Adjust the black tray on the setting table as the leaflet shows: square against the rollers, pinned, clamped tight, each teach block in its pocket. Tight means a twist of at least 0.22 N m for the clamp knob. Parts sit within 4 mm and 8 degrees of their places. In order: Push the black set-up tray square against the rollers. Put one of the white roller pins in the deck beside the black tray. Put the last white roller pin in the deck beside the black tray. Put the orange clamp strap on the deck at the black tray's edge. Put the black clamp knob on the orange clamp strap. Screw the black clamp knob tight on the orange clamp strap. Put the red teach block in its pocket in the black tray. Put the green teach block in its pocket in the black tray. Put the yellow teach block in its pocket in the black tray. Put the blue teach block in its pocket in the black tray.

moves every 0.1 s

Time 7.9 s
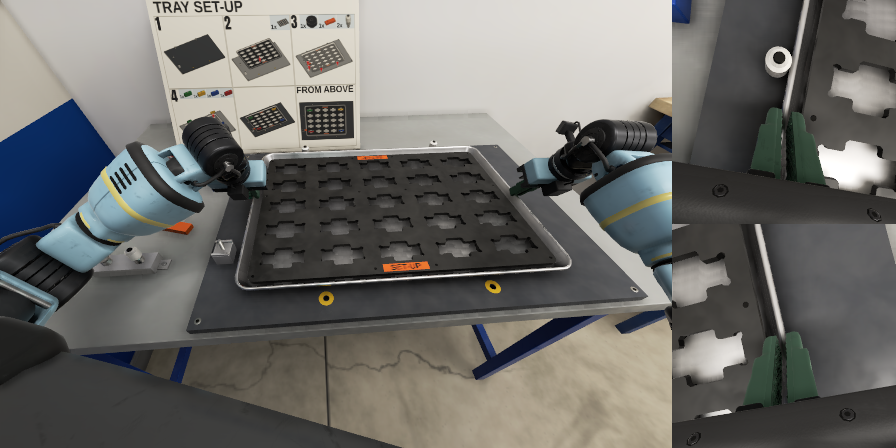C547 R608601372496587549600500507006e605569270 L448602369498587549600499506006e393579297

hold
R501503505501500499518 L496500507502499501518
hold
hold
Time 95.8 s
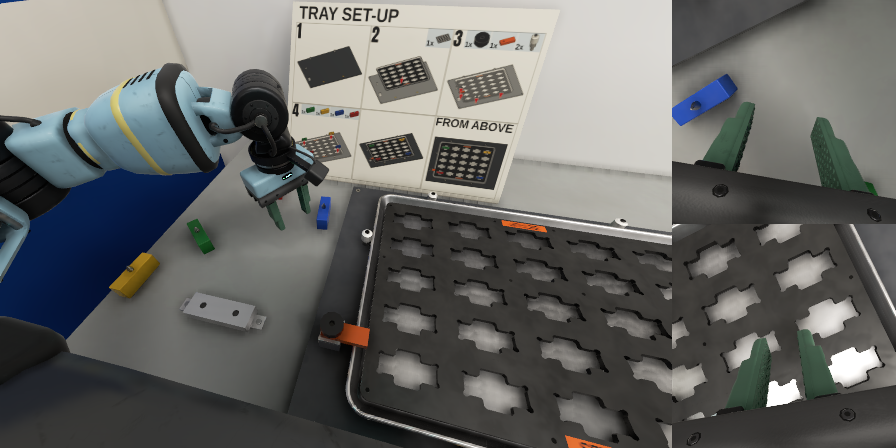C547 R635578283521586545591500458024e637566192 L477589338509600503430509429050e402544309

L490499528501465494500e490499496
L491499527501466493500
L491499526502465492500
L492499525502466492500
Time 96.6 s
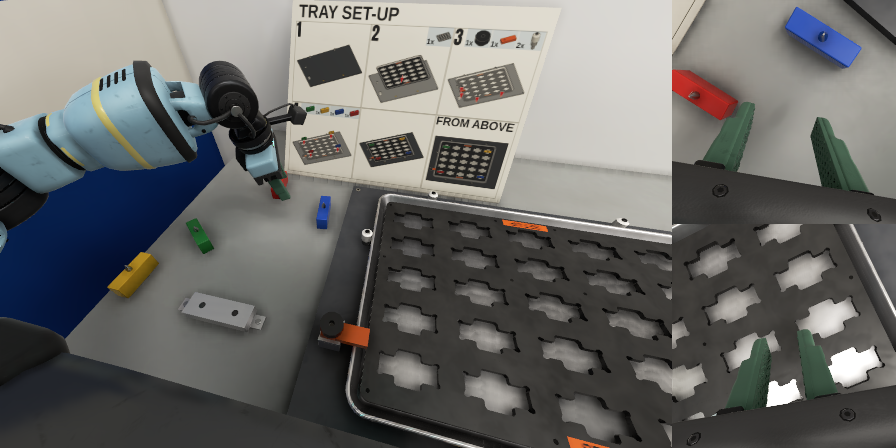C547 R635578283521586545591500458024e638566191 L470588361520595524530518406050e396546306

L491499523503466490500
L491499523503466491500
L491500524503466491500
L491498525504466490500
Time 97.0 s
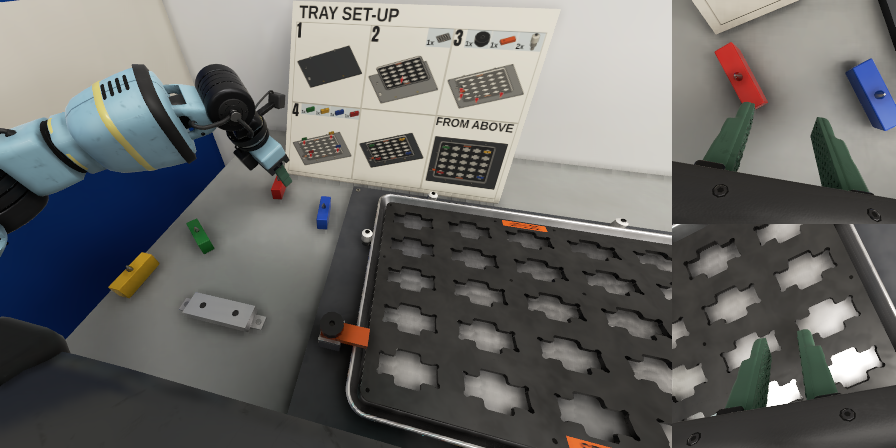C547 R635578283521586545591500458024e637566192 L466588371517591538575514435050e395547306

L489499526504466490500
L488501527503466490500
L488506527503467491500e509502505
L489513525503470492500
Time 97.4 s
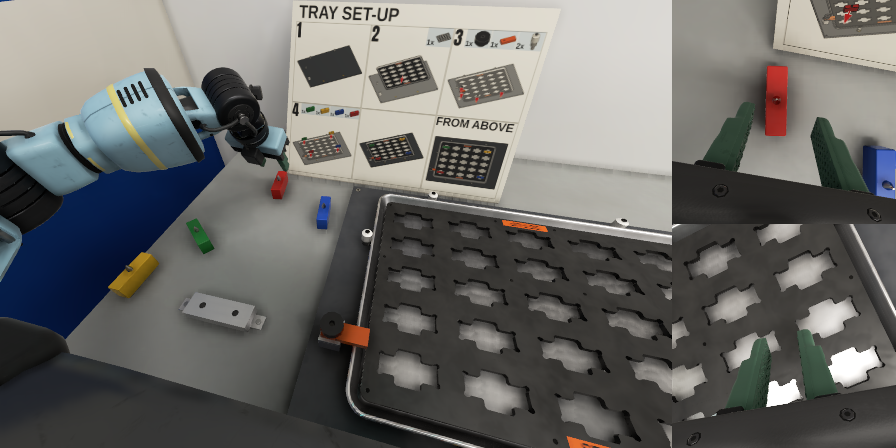C547 R635578283521586545591500458024e638566191 L460589383507587548598503480050e398548307

L493518516502481495500
L497519506501493498500
L500513501
hold
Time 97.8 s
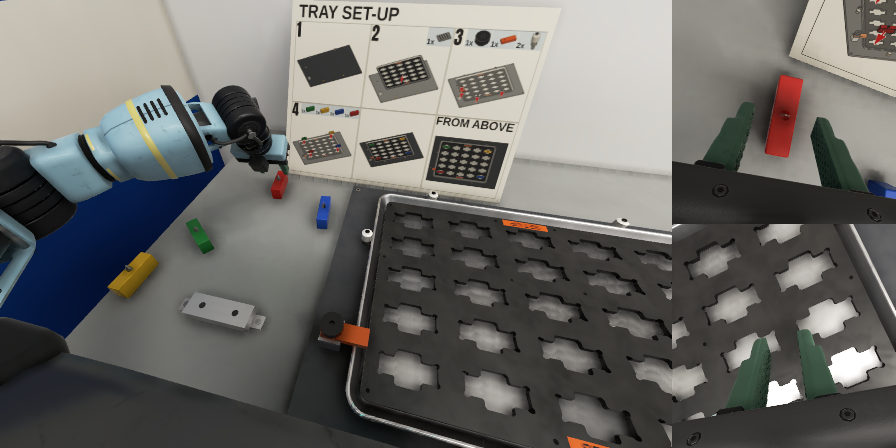C547 R635578283521586545591500458024e638566191 L459596386504587550600500492050e400552308

hold
hold
L501506501
L502512502
L502518503
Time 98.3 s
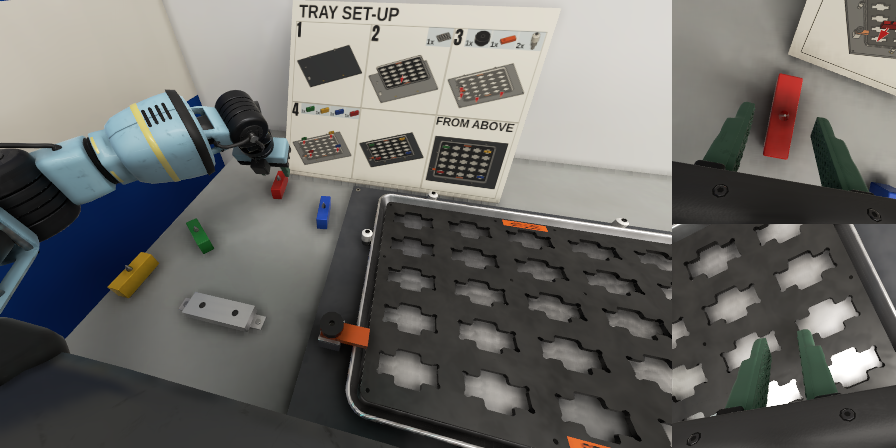C547 R635578283521586545591500458024e638566192 L459598386504587550600500492050e400553308

L502520504
L501518504
L501513502
L500506501
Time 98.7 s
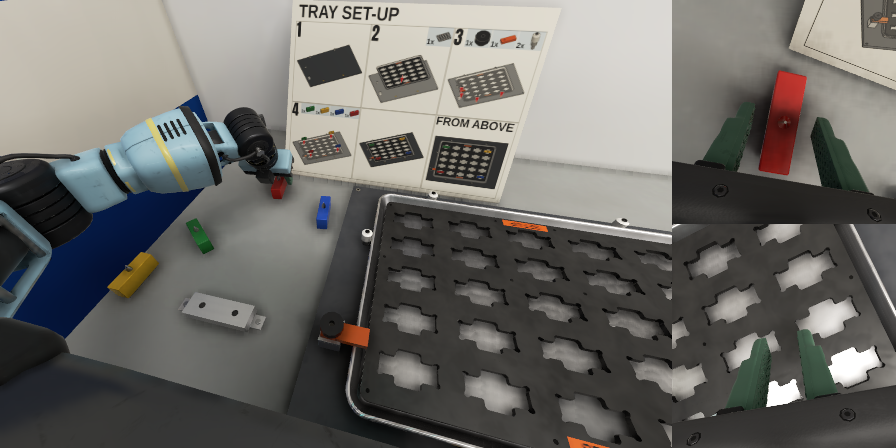C547 R635578283521586545591500458024e638566191 L460606388504587550600500492050e402556308

hold
hold
L500500500500500500493
hold
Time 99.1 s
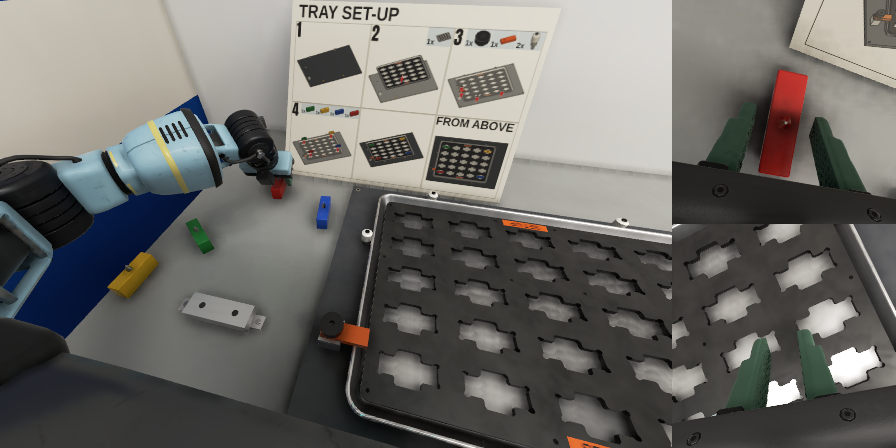C547 R635578283521586545591500458024e638566191 L460606388504586550600500492047e402556308

L500500500500499500493
L500500500500499500493
L500500500500500500493
L500500500500500500493
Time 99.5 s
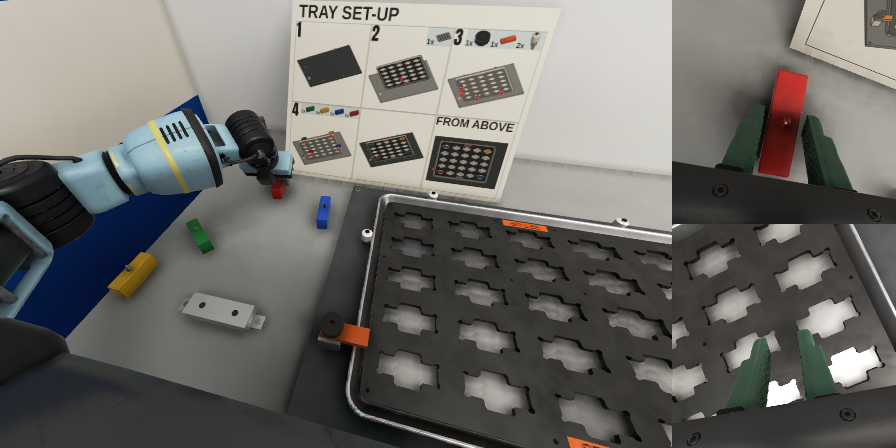C547 R635578283521586545591500458024e638566191 L460606388504586550600500492029e402556308

L500500500500500500493
L500500500500500500493
L500500500500500500493
hold
hold
L500500500500500500493
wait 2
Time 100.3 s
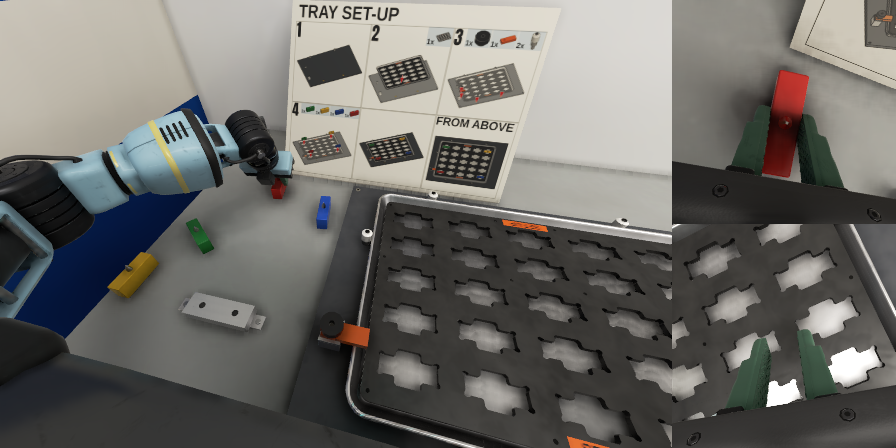C547 R635578283521586545591500458024e638566191 L460606388504586550600500492025e402556308

L500490500
L500477500
L502462498500501500500
L505454492500503500500e496478500
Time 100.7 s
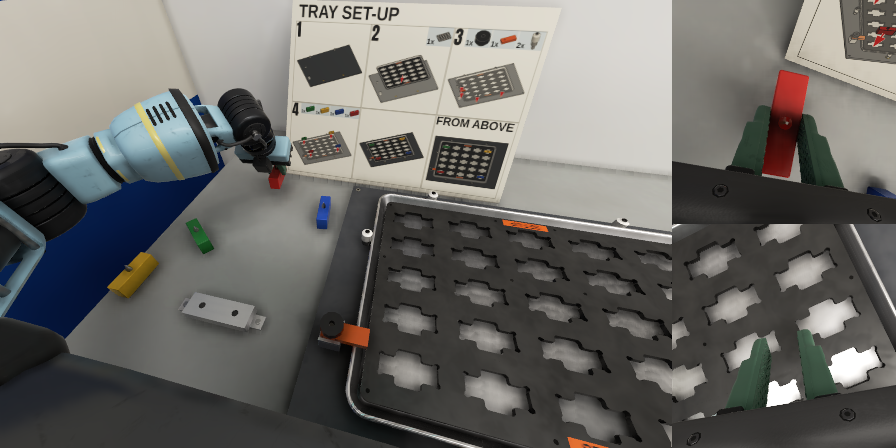C547 R635578283521586545591500458024e638566191 L461595387505587550600500491025e402553308

L512457480500508500500e493479498
L519466469500513500500
L523481463500516500500
L525492459500517500500
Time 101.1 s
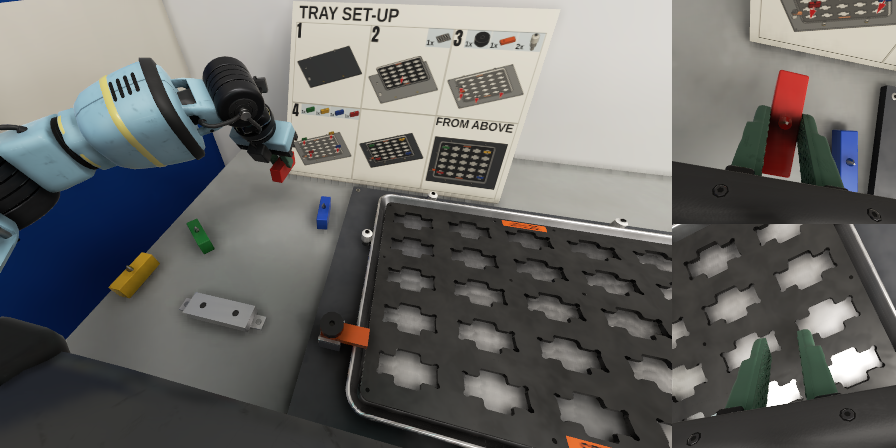C547 R635578283521586545591500458024e637566192 L468583376513586549597500475025e398547307

L526498457500518500500
L526500458500518500500
L525501459499518500500
L525500459499519500500
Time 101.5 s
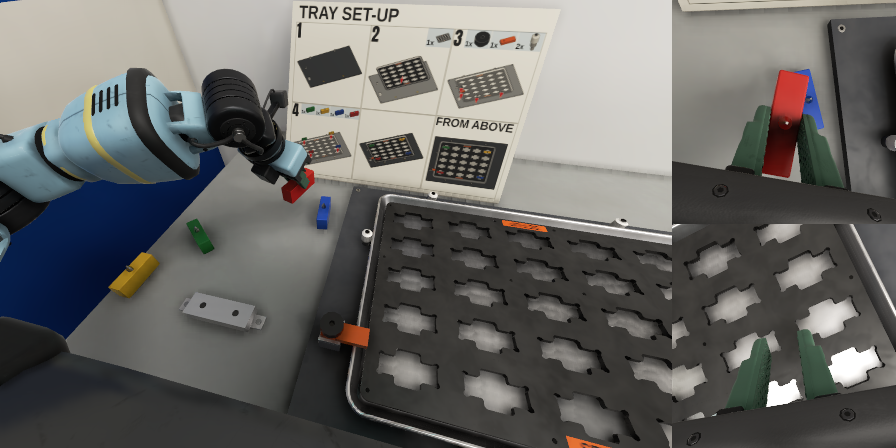C547 R635578283521586545591500458024e637566192 L480583355526587542585501447025e395548306

L524500460500519500500e500498500
L524500460500518500500e501498501
L524499460499518499500e504500502
L524499460499518499500e506501503
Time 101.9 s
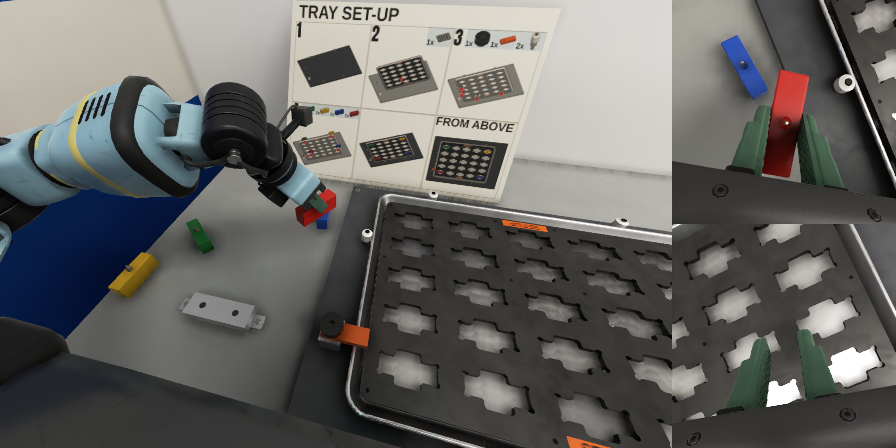C547 R635578283521586545591500458024e637566192 L491583337537587533567500425025e396547306

L523500461500518500500e508501504
L523500460500518500500e510501505
L523499460500518500500e512500506
L522499460500518500500e514500506
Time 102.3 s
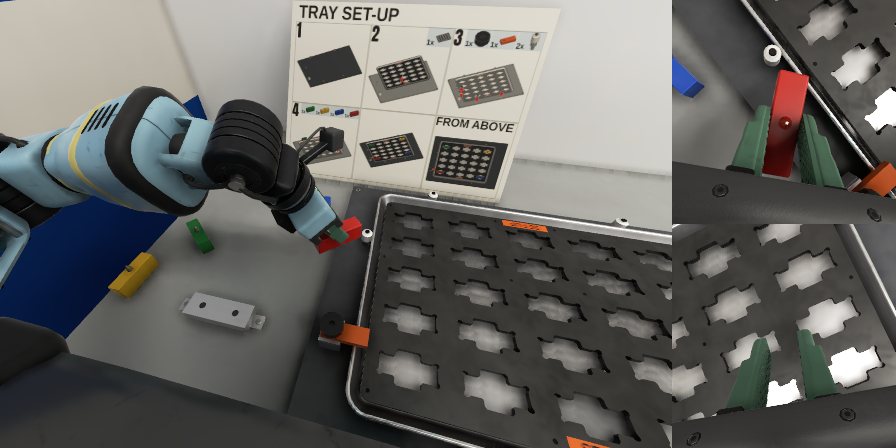C547 R635578283521586545591500458024e637566191 L500583322544587524547501412025e400547308

L523499460500518500500e517501507
L523500459499518500500e520501508
L523500459499518500500e521501509
L523499458500518499500e525500508
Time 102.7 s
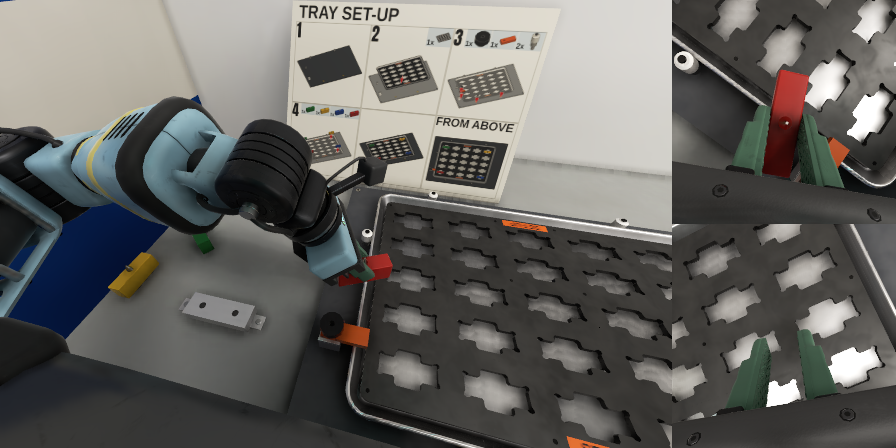C547 R635578283521587545591500458024e637566191 L511583302549587509518500402025e409548312

L523499457500518499500
L523499456500518500500
L524501456500518500500
L524504457500518500500
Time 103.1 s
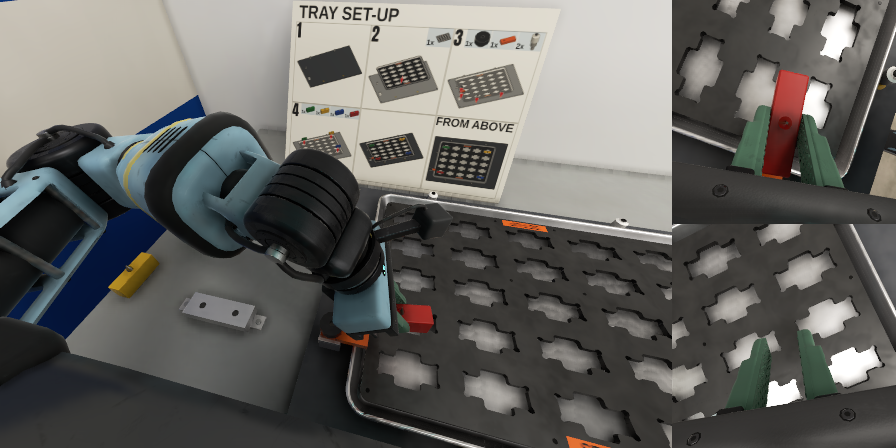C547 R635578283522586545591500458024e638566192 L520583286550587497494501400025e423548315

L519514464499514499500
L513523475499510499500
L506525487e509514499
L502521496
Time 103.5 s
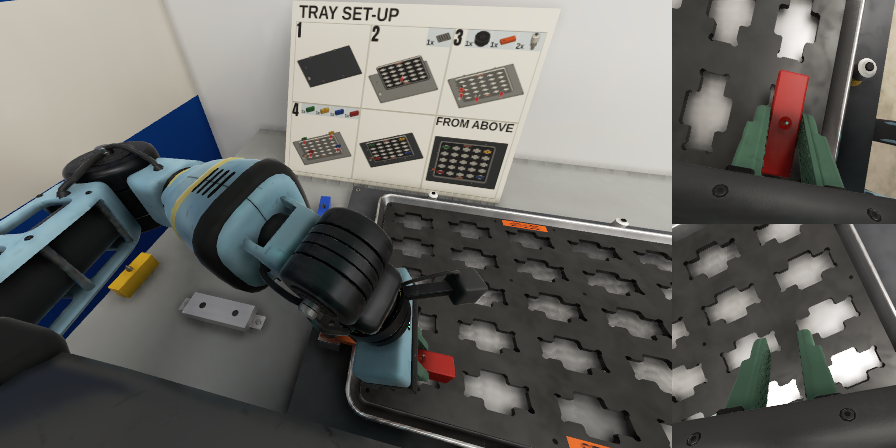C547 R635578283521587545591500458024e637566191 L526593274549587489478500402025e433554315

L500511499
hold
hold
L498502502
L496505504500501499500
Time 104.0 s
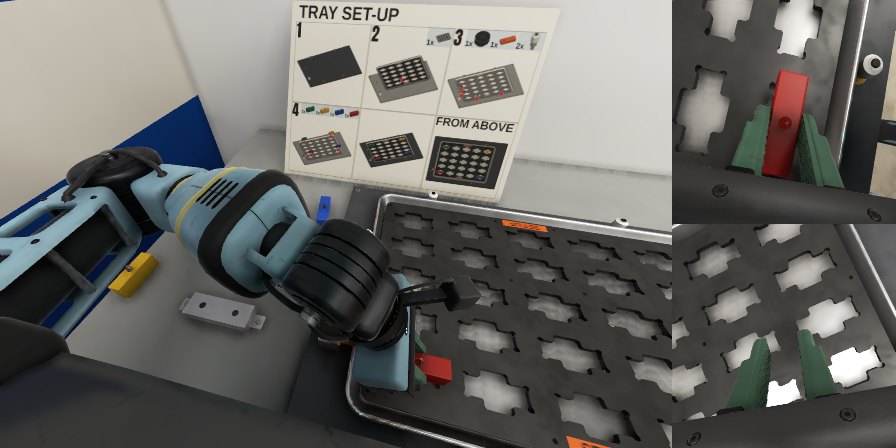C547 R635578283521586545591500458024e637566192 L526595274549587489479500402025e432556315

L497508503
L499509501500500500500
L500510500
L500512499
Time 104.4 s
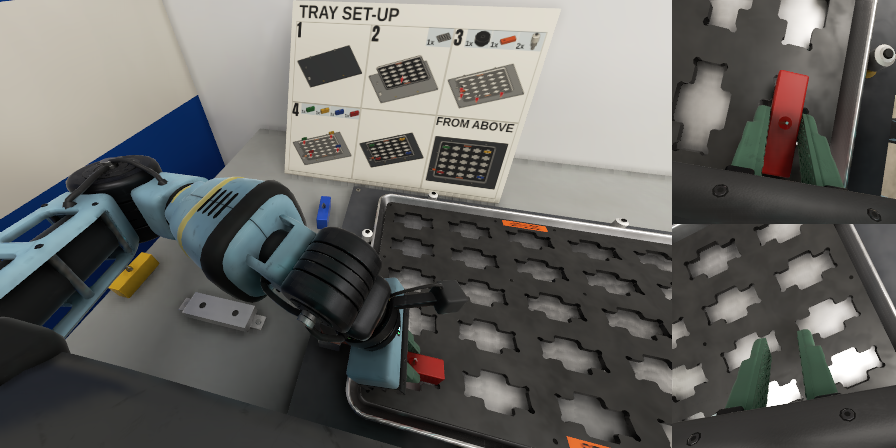C547 R635578283521586545591500458024e637566191 L525600275549586489478500402025e430559315

L500512500
L500510500
hold
L500502500
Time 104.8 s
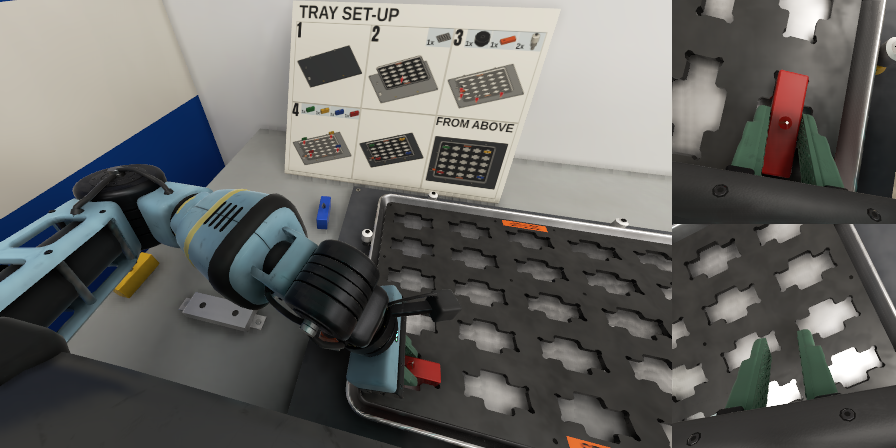C547 R635578283521586545591500458024e638566192 L525603275549586489478500402025e430561314

hold
hold
L500503500500500500514
L500503500500500500511
L500501500
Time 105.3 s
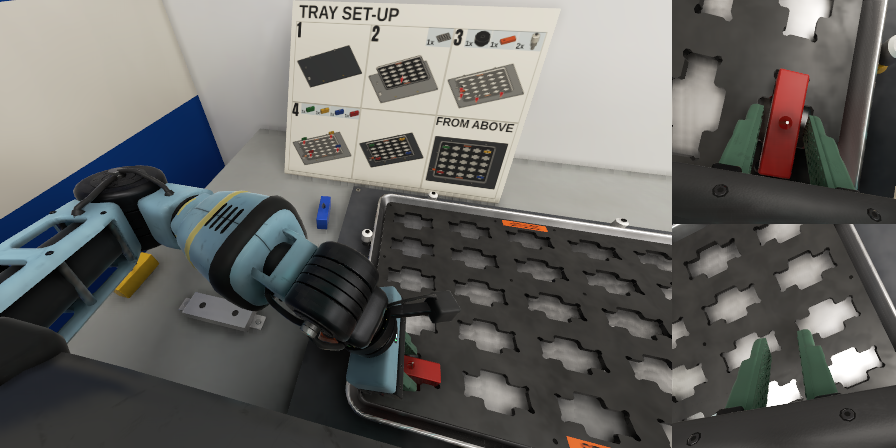C547 R635578283521586545591500458024e637566191 L525604275549586489478500402036e430562314

hold
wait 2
L500489500
L498477502500500500540
L489468508500498500540e489477502
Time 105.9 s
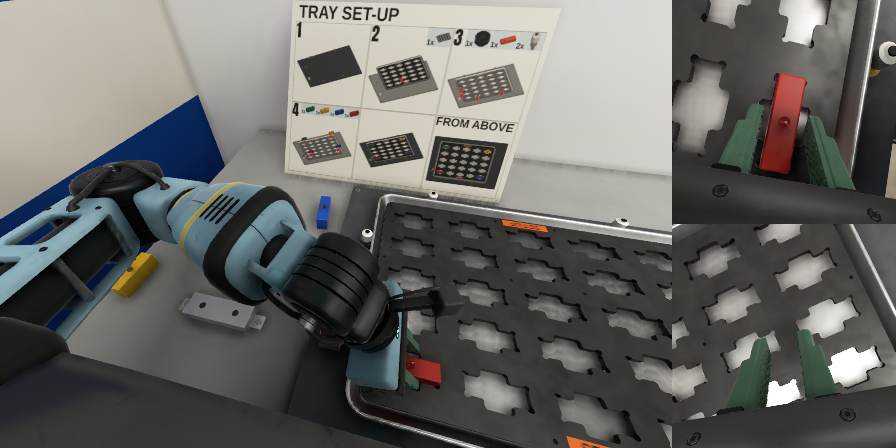C547 R635578283521586545591500458024e637566191 L525599275549586489478500402043e430559314

L479465515500495500540e474473501
L468474524500492500540
L460487530500490501536
L457496532500489501500
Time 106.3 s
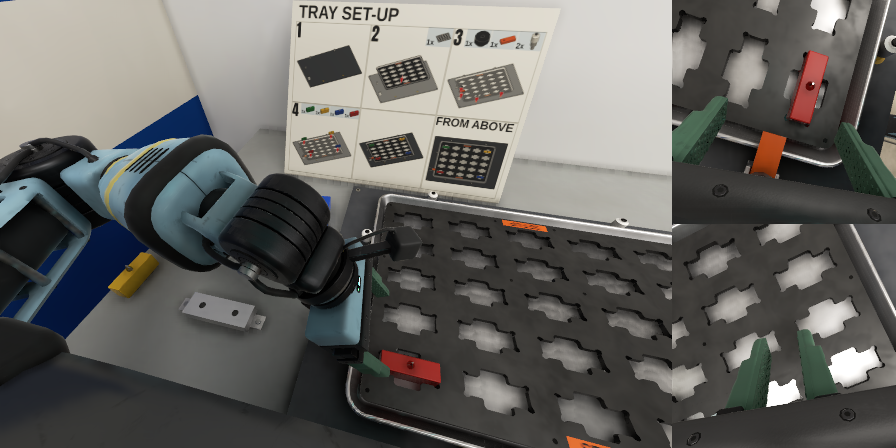C547 R635578283521586546591500458024e637566192 L512588285550586494489500401100e413551313

L456500532500489501500
L455501532500489501500
L455501531500489501500e450496472
L455501531500488500500e452494468
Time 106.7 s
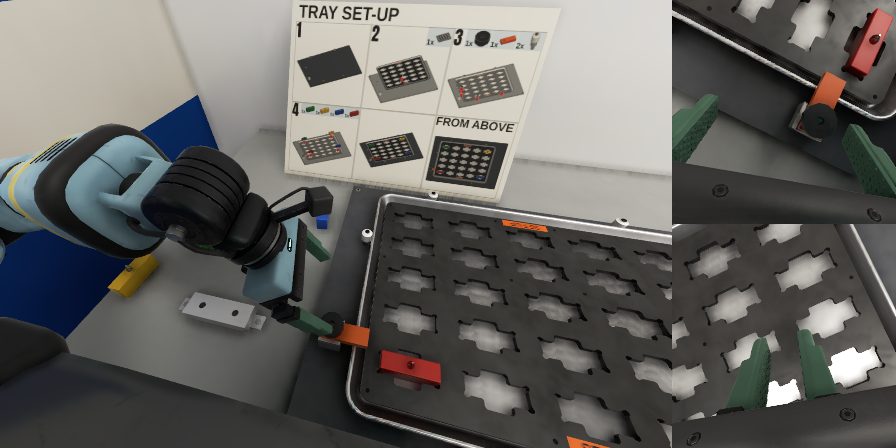C547 R635578283521586546591500458024e637566191 L492587298550586503506500400107e389550302

L455500530501488500500
L454501529500489501500
L453501529500489501500
L452501529500488501500
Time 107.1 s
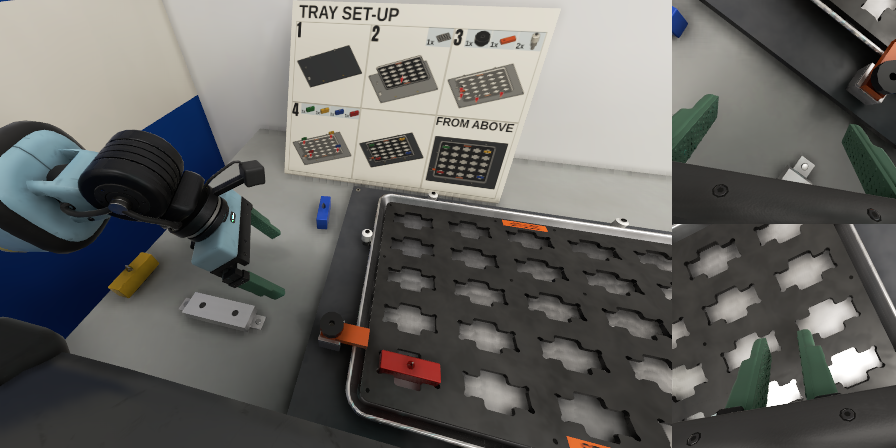C547 R635578283521586546591500458024e637566191 L472587311549586512523500403107e372549287

L452500527500488501500
L453500528500488501500
L453501528500489501500
L453501527500489500500
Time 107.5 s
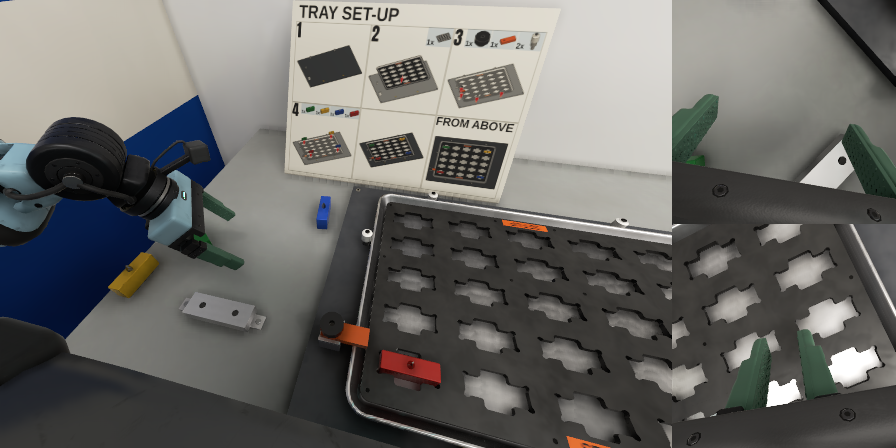C547 R635578283521586546591500458024e637566192 L451587324546587520540500408107e362547272

L453500527500489500500
L453500528500489501500
L454502528500489501500
L459509525500490501500
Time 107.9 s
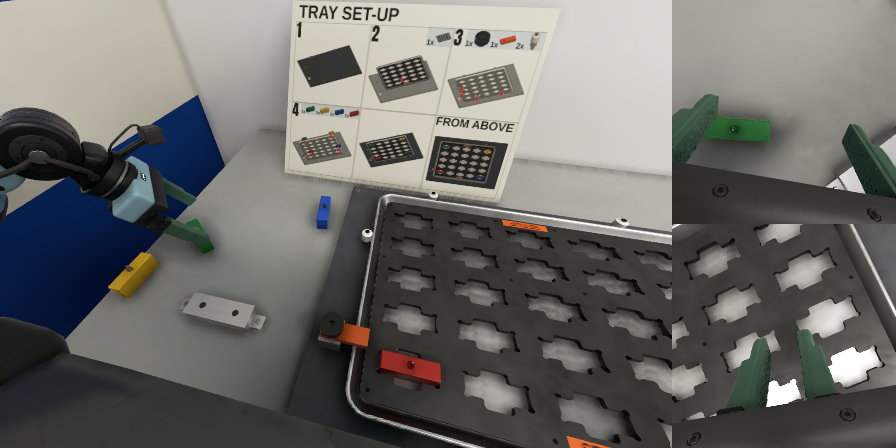C547 R635578283521586546591500458024e637566192 L430587336542586528555500416107e357546263

L466516521500491500500
L480520512
L492519504
L499512501
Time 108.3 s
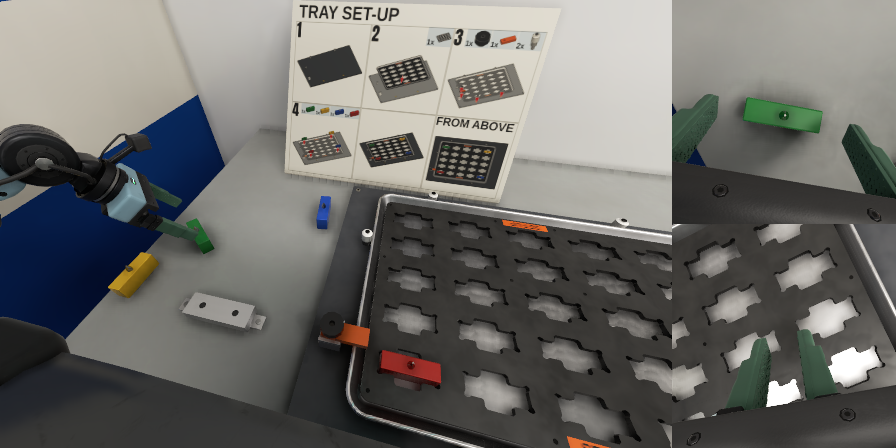C547 R635578283521586545591500458024e638566191 L421594341540586531561500421107e357546261

hold
hold
hold
L502505499500498500500
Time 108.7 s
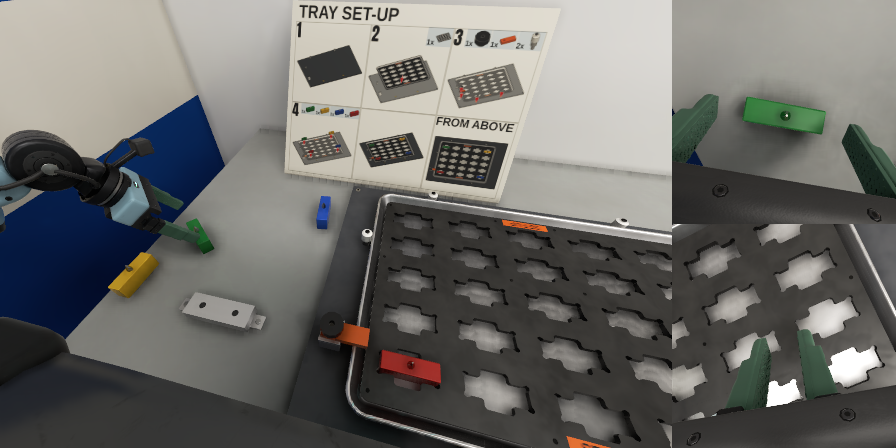C547 R635578283521586545591500458024e638566192 L421596342539586531562500421107e357546261

L504511499
L505516500500499500500
L504519501500499500500
L503517502
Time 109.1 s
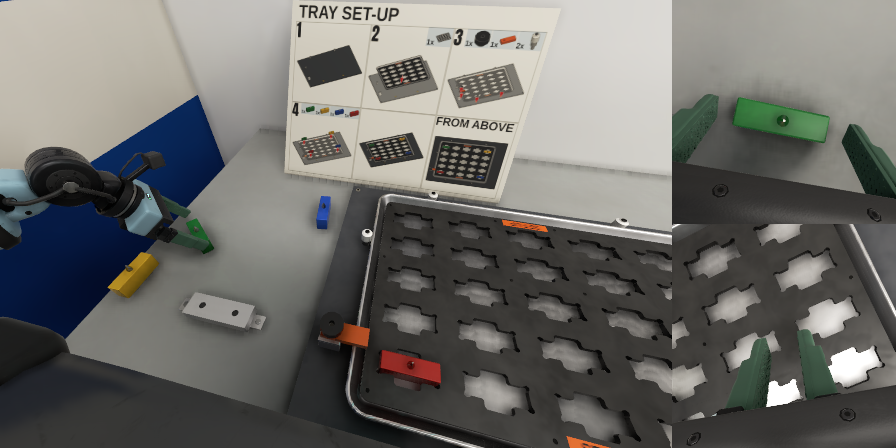C547 R635578283521586545591500458024e637566191 L422604342539587532564500423107e357548262

L502513501
hold
L500501500
L500500500
L500500500500500500493
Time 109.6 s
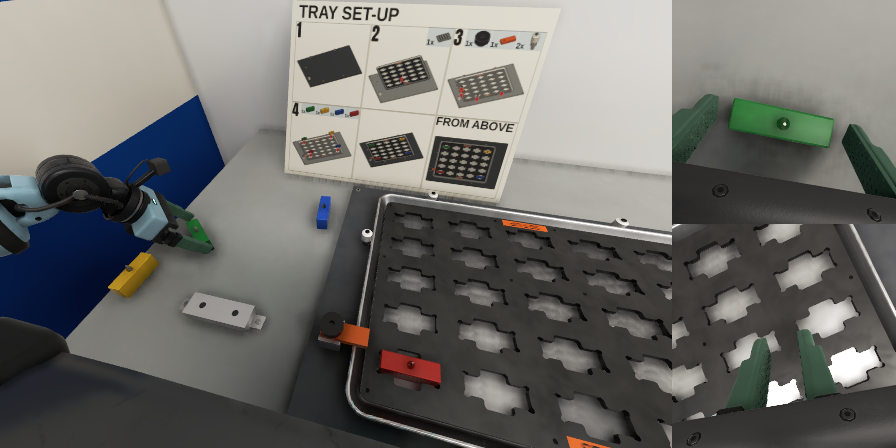C547 R635578283521586545591500458024e637566192 L423606342539587532564500423107e357548263

hold
L500500500500500500493
hold
L500500500500500500493
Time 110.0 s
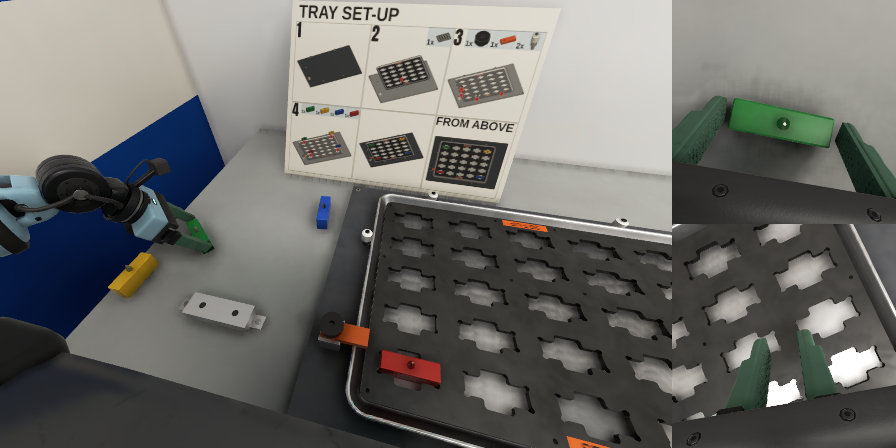C547 R635578283521586545591500458024e637566192 L423606342539587532564500423095e357548263

hold
L500500500500500500493
hold
L500500500500500500493
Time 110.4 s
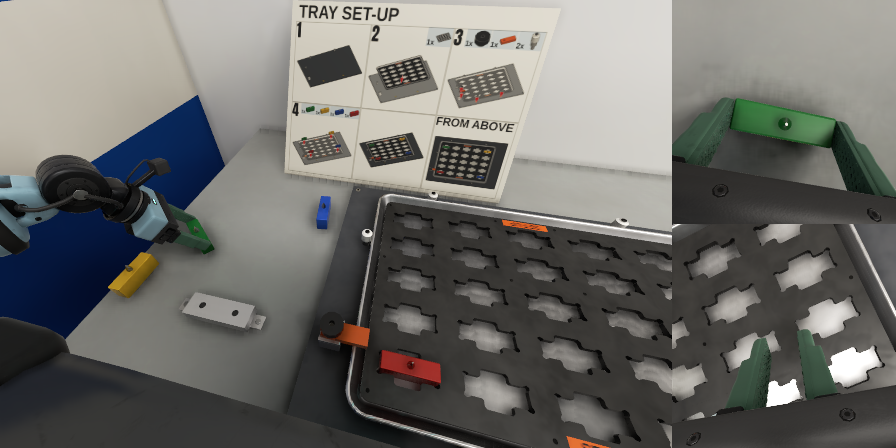C547 R635578283521586545591500458024e638566192 L423606342538587532564500423083e357548263

hold
hold
hold
L500489500
L501477501
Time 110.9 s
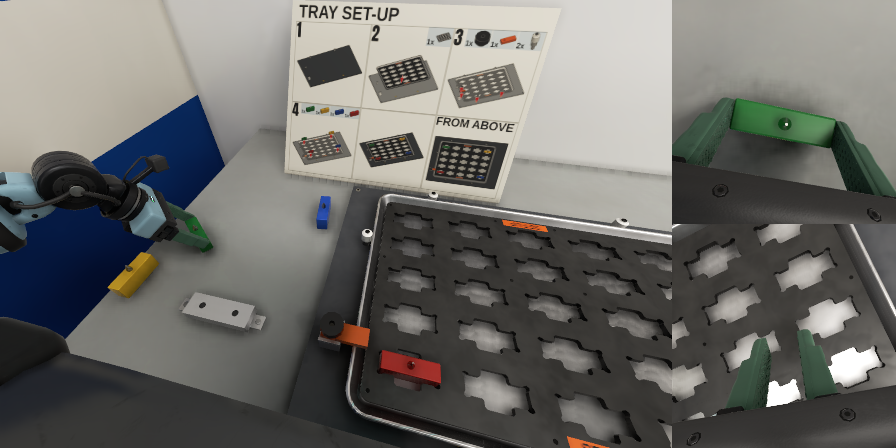C547 R635578283521586545591500458024e638566191 L423603342538587532564500423083e357548263

L509465501500498500500
L520459501500496500500e504494513
L534467502501494500500
L545481503501493500500
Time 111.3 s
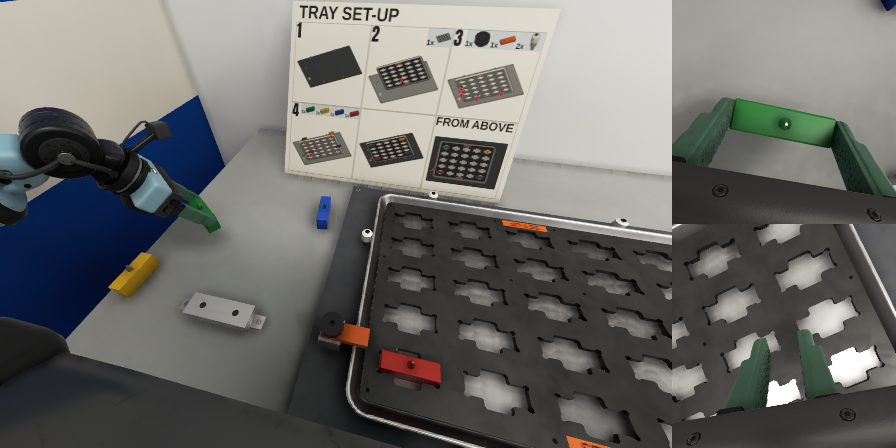C547 R635578283522586545591500458024e638566192 L434589343536587534569500427083e359546268

L551493503500492500500
L553497503500492499500
L553499502501492499500
L553499502501492499500e535502541
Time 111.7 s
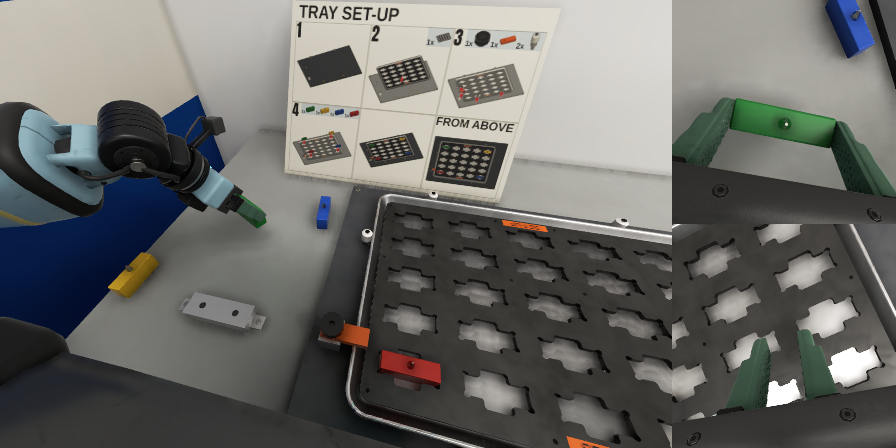C547 R635578283522586545591500458024e638566191 L454588344532587538576500435083e370549285

L554499502501492499500e538500540
L553499502500492499500
L552499502500491500500
L552499502500491500500
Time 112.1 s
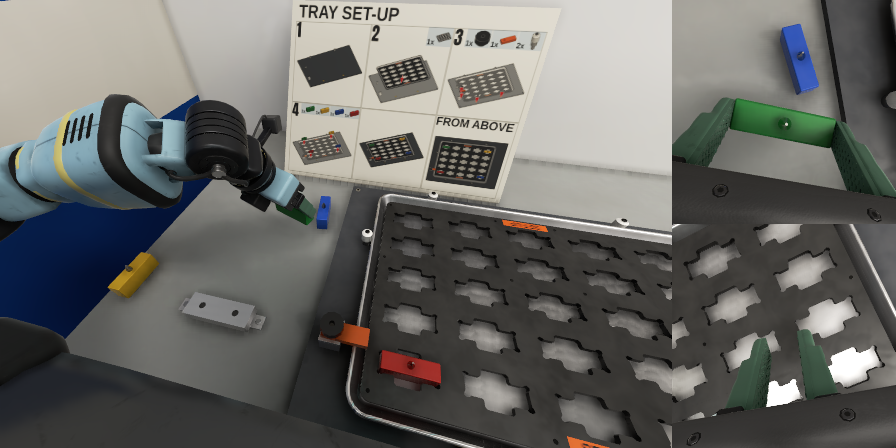C547 R635578283522586545591500458024e638566191 L477588345527587542584500445083e389550302

L552499501500492499500
L553499501500492499500e554499524
L553499501501492499500e557497520
L552499501501492500500e556497515
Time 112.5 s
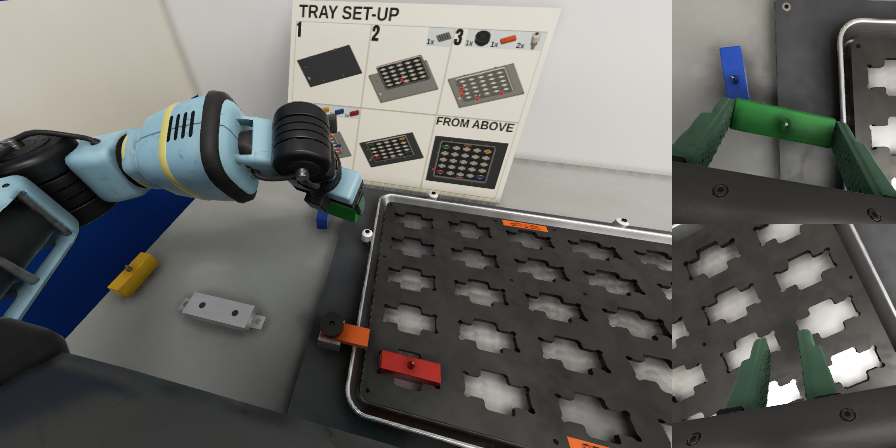C547 R635578283522586545591500458024e638566191 L503588346521587545591500458083e413550313

L552500501500492500500e558498511
L552499502500492499500e557498506
L552500501500492499500
L551500501500492500500
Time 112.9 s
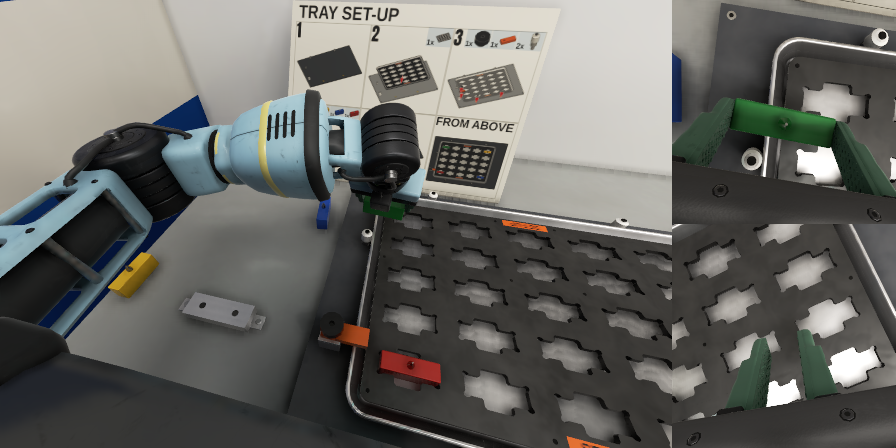C547 R635578283522586545591500458024e638566191 L526588347515587547595500470083e439549316

L549505501500493500500
L544509501501494500500
L527514500501496500500
L511516500500498499500
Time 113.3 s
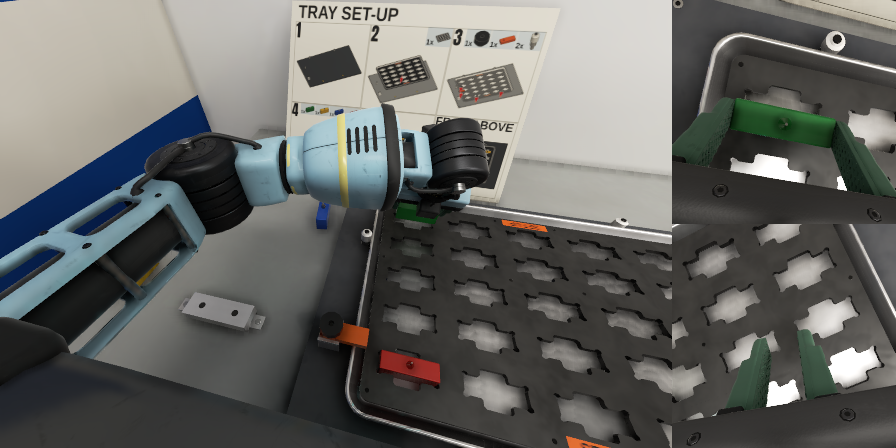C547 R635578283521587545591500458024e637566192 L541593347511587549597501477083e459550312

L502511501
hold
hold
L500500499
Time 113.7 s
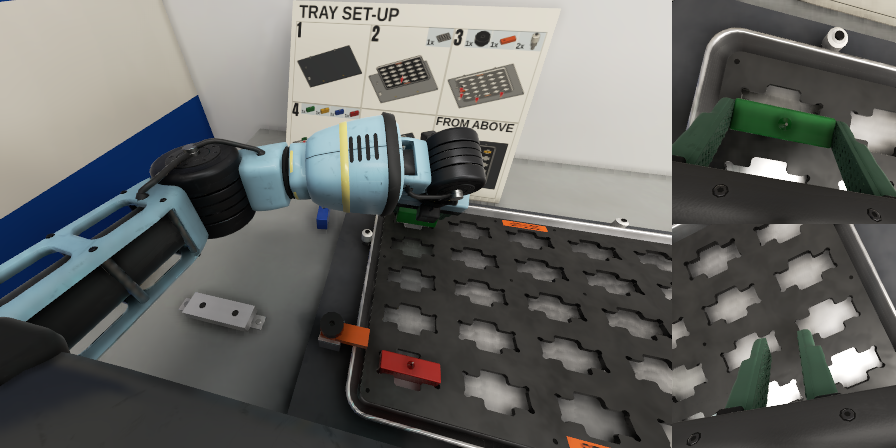C547 R635578283521586545591500458024e637566192 L542595347511587549597500478083e460552312

L499500501
L500502506
L501504511
L502505508
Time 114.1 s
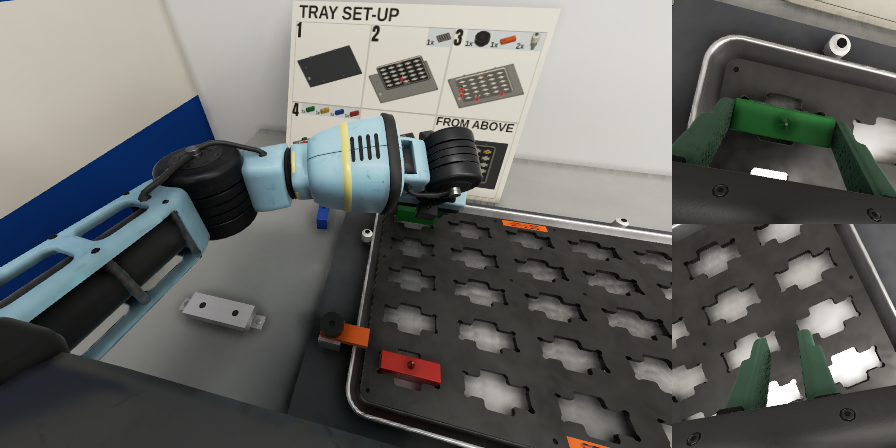C547 R635578283521586545591500458024e638566191 L542596350511587549597500478083e461552311

L501506503
L500507500
L499508500
L500505500
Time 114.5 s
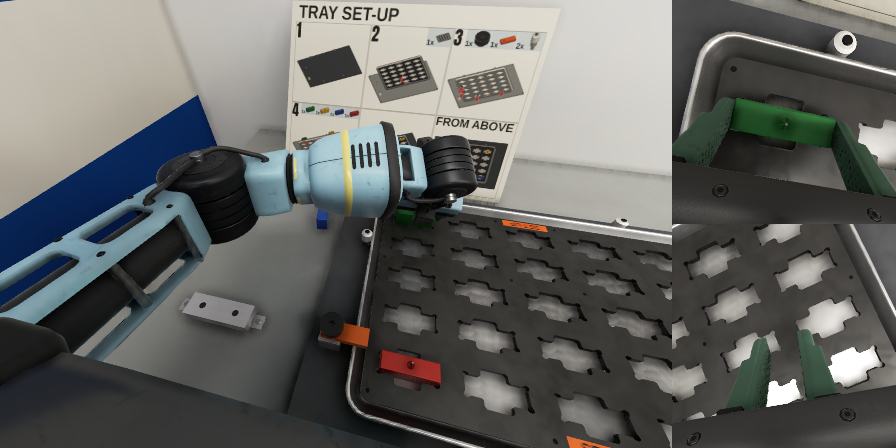C547 R635578283521586545591500458024e637566191 L542599351511587549597500478083e461554311

hold
hold
hold
L500502500
L500505500
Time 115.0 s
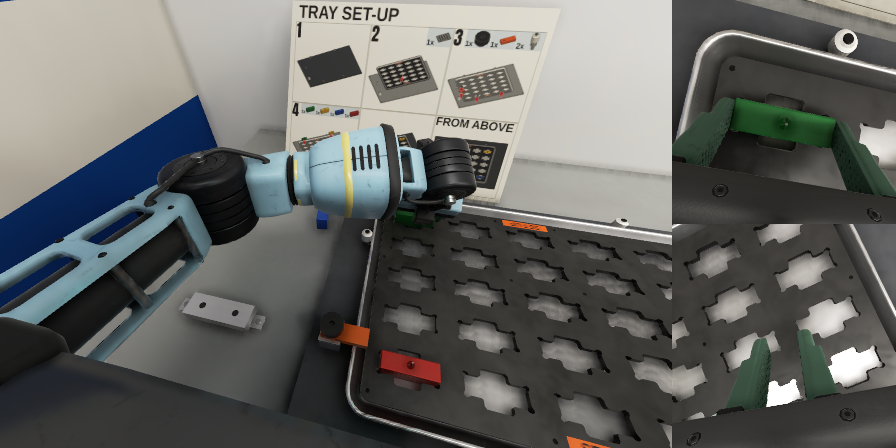C547 R635578283521586545591500458024e637566191 L542600351511587549597500478083e461554311

L500507499
L500506499
L500503500
hold
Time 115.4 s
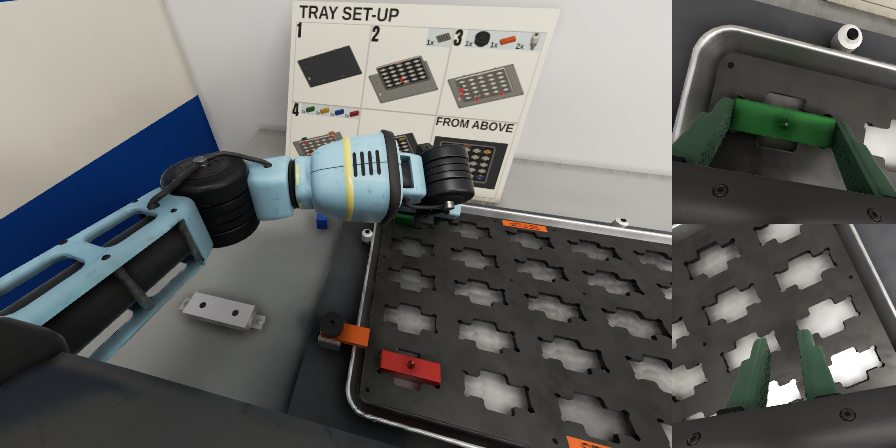C547 R635578283521586545591500458024e638566192 L542602351511586549597500478083e461556311

hold
L500503500499501500514
L500503500499501500512
L500502500500500500500
hold
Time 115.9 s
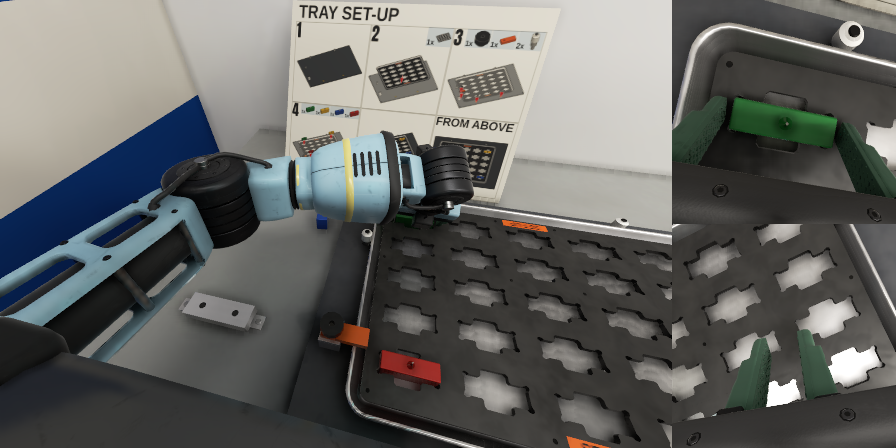C547 R635578283521586545591500458024e637566191 L542603351511587549597501477095e461556311

hold
hold
L499489500
L496478500500500500493
